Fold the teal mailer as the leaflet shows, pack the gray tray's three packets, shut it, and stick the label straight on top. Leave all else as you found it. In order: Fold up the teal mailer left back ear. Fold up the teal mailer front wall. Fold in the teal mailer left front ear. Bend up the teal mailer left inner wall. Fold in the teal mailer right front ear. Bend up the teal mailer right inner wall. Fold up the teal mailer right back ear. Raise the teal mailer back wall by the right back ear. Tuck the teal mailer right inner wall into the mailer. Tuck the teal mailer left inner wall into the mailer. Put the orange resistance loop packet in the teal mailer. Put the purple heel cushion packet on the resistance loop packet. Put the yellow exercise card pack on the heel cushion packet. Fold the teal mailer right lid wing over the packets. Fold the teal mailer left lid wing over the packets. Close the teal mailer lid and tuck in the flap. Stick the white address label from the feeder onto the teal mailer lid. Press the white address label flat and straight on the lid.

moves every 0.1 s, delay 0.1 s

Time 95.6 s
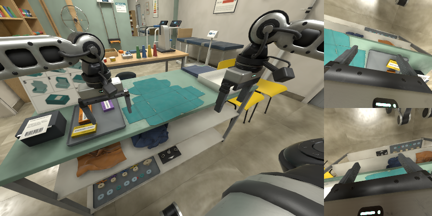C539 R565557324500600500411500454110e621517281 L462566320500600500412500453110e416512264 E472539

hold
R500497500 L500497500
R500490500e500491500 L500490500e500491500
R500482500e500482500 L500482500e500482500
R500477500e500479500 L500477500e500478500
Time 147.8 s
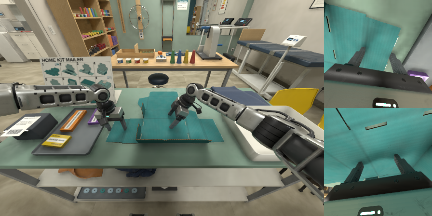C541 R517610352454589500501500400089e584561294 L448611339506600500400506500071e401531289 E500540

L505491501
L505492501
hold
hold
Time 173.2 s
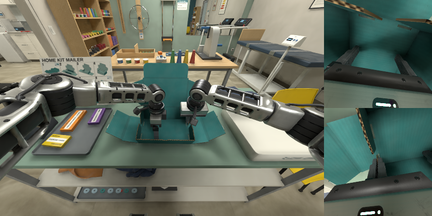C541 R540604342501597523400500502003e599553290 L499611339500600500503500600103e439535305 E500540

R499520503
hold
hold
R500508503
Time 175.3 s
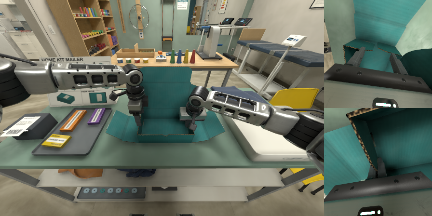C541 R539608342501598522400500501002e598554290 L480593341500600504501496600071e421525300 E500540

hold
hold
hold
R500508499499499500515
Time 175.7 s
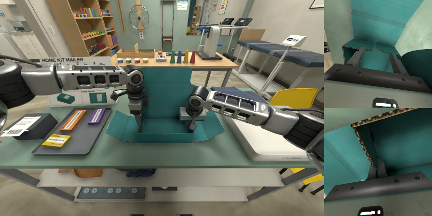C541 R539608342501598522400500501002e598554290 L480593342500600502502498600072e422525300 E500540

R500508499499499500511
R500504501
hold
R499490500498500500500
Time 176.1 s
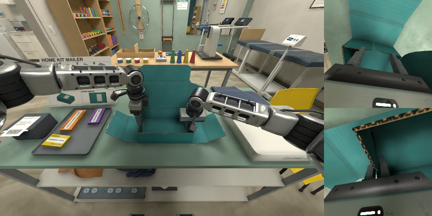C541 R540610342501598521400500501014e598554289 L480593342500600505501495600071e421525300 E500540

R500469499496500500500
R501453498495500500500
R502449498494500500500
R510455498493499502500e506476502
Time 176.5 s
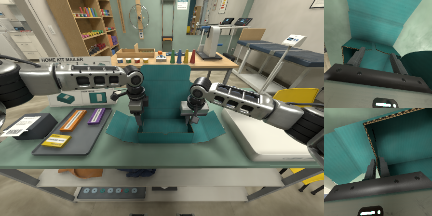C541 R540595341500599515400500501013e598547292 L480593342500600506501494600071e421525300 E500540

R524465498493499504500
R538476498493500506500
R545485498493500508500
R547495499494500507494
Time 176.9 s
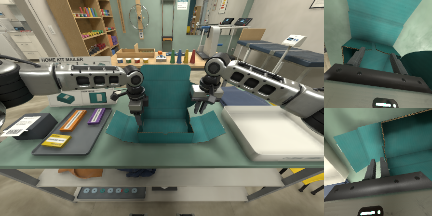C541 R552581339493600506400493500013e608541286 L480593342500600506501494600071e421525300 E500540

R548506499496500506500
R546516500497500505500
R543524501499500504500
R531532501500500504500
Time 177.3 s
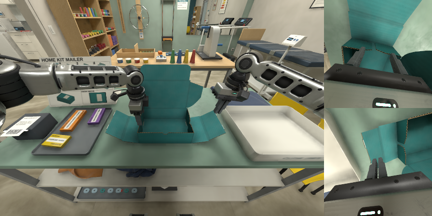C541 R572584339484599500401484501005e617543276 L480593342500600506501494600071e421525300 E500540

R515538501500500506500
R504532501499500506500
R501515501
R500503501
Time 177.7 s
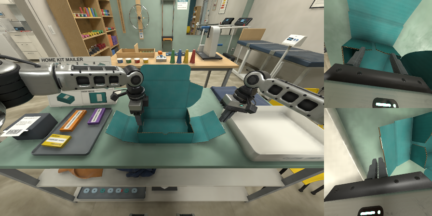C541 R579597339476597500403476501005e619548272 L480593342500600506501494600071e421525300 E500540

hold
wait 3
R500500500
hold
hold
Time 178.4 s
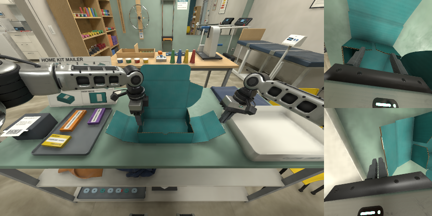C541 R579597338476597500403476501005e619548272 L480593342500600506501494600071e421525300 E500540

hold
R492503499500500507513
R485504498500500515532e504503493
R483504498500501517500
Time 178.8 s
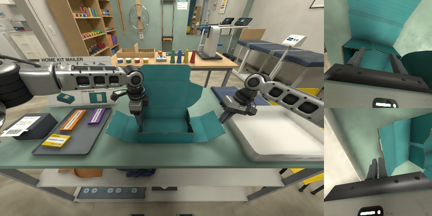C541 R576598338466594500406466501035e620549271 L480593342500600506501494600071e421525300 E500540

R483502499500501517521
R482501500500500517500
R479500500500500518513
R474499500500499518500
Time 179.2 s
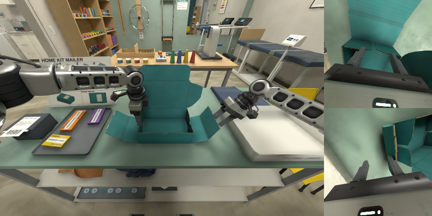C541 R568598337443582501418443501068e620552268 L480594342500600506501494600071e421525300 E500540

R477497501500500516500
R485499501500500509500
R494501501500500503500
hold
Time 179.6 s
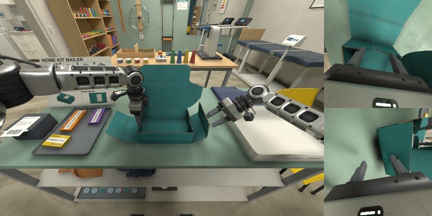C541 R562597337431572501428431501068e620555268 L480594342500600506501494600071e421525300 E500540

hold
R483500501499500507507
R467497500499500515500
R461497501500500514500
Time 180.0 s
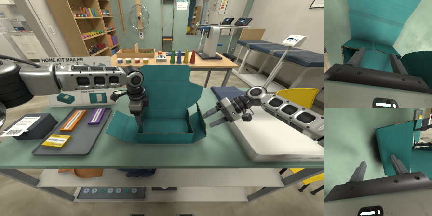C541 R555596337423563501437423501075e618558268 L480594342500600506501494600071e421525300 E500540

R461498501500500509492
R464498501500500500500e492502510
R470500501500500491489e493493514
R479501501500500485500
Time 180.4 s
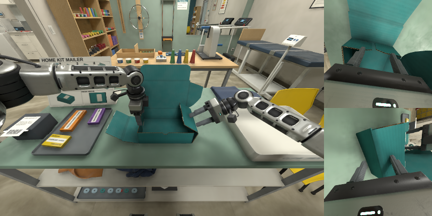C541 R540594338421562501438421501063e614559272 L480593342500600506501494600071e421525300 E500540

R487503501499500482496
R491504500499499480500
R494506500500499480494
R498508501501500480500
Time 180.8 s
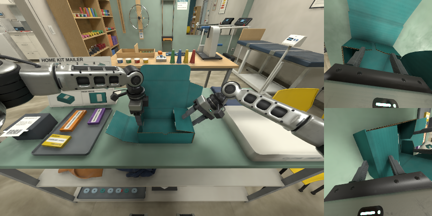C541 R536595338441581501419441501053e611554279 L480594342500600506501494600071e421525300 E500540

R500509501503501480494
R500512502504502480500
R501514502505502481490
R502516502506502481500
